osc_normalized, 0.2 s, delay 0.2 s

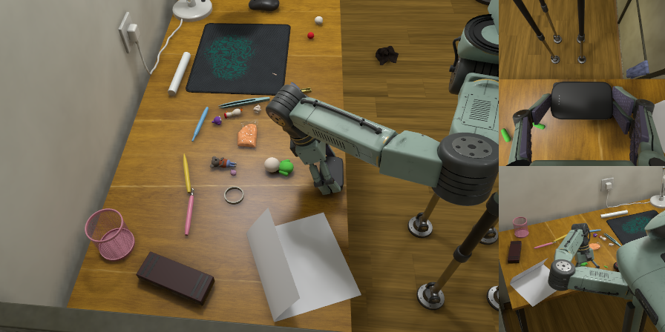R 540 143 21, -44 0 -90, 1 100 0, 96. Camera 615 789 888, 12 -60 -79, -99 -11 -7

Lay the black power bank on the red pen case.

[0.003, 0.001, 0.238, 0.001, -0.007, -0.007, -0.44]
